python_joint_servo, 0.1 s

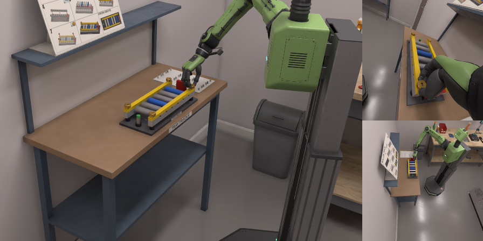R joints -51 107 98 19 80, 407 -389 88, -3 10 -99, 79 61 4, 18, tips 8 28 123, 24 58 125, 8 62 125, -10 43 56. Torso joints 783. Base. Camera 319 1519 964, 6 -87 -49, -99 -9 5
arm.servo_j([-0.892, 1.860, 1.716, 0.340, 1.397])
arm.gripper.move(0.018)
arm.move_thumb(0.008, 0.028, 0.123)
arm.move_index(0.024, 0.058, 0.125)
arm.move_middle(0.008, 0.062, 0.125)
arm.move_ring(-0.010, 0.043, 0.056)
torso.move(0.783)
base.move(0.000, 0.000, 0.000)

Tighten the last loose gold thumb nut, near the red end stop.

arm.servo_j([-0.879, 1.829, 1.717, 0.311, 1.525])
arm.gripper.move(0.002)
arm.move_thumb(0.023, 0.065, 0.106)
arm.move_index(0.020, 0.043, 0.117)
arm.move_middle(0.005, 0.040, 0.113)
arm.move_ring(-0.010, 0.042, 0.056)
